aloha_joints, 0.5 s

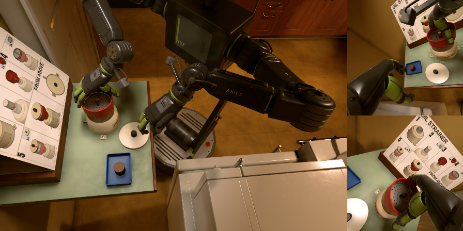R joints 124 22 -120 111 -101 79 -66, 486 -102 160, -1 -1 -100, 88 -47 0, 96, tips 15 -22 118, 21 117 118, 4 114 121, -12 115 117, -28 111 98. L joints 122 51 -106 125 80 -65 60, 435 135 214, 0 0 -100, -94 33 0, 65, tips 15 -7 124, 24 -86 125, 6 -86 125, -10 -41 66, -21 -39 60. Torso joints 472. Base. Camera 716 389 879, -44 -30 -85, -66 74 8
[2.127, 0.892, -1.842, 2.190, 1.396, -1.141, 1.044, 0.68, 0.015, -0.007, 0.124, 0.024, -0.086, 0.125, 0.006, -0.086, 0.125, -0.010, -0.041, 0.066, -0.021, -0.039, 0.060, 2.160, 0.382, -2.102, 1.932, -1.763, 1.372, -1.147, 1.00, 0.015, -0.022, 0.118, 0.021, 0.117, 0.118, 0.004, 0.114, 0.121, -0.012, 0.115, 0.117, -0.028, 0.111, 0.098, 0.472, 0.000, 0.000, 0.000]

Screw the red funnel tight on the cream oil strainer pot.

[2.129, 0.894, -1.842, 2.193, 1.396, -1.142, 1.045, 0.68, 0.015, -0.007, 0.124, 0.024, -0.087, 0.125, 0.006, -0.087, 0.126, -0.010, -0.041, 0.066, -0.021, -0.039, 0.060, 2.153, 0.344, -2.098, 1.901, -1.719, 1.428, -1.062, 1.00, 0.015, -0.009, 0.124, 0.021, 0.118, 0.116, 0.004, 0.113, 0.121, -0.012, 0.109, 0.120, -0.027, 0.094, 0.108, 0.472, 0.000, 0.000, 0.000]
